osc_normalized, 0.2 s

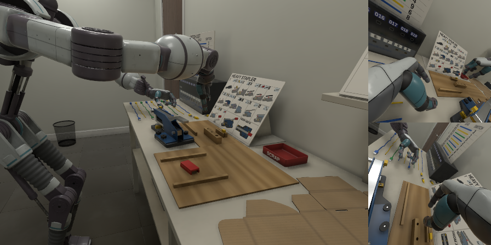R 777 -129 139, 11 -2 -99, 25 97 1, 17, tips 21 32 153, 23 85 155, 9 54 93. L 626 165 83, 15 -88 -45, -98 -17 0, 34, tips 21 -20 153, 21 -95 154, 9 -55 93. Camera 534 -1143 385, 14 95 -30, 99 -14 0

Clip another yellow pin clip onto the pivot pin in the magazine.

[0.141, -0.113, -0.051, 0.005, -0.011, 0.196, 0.71, 0.000, 0.000, 0.000, 0.000, 0.000, 0.000, 0.000, 0.000, 0.000, 0.000, 0.000, 0.000, 0.000, 0.000, 0.000, 0.42, 0.000, 0.000, 0.000, 0.000, 0.000, 0.000, 0.000, 0.000, 0.000]
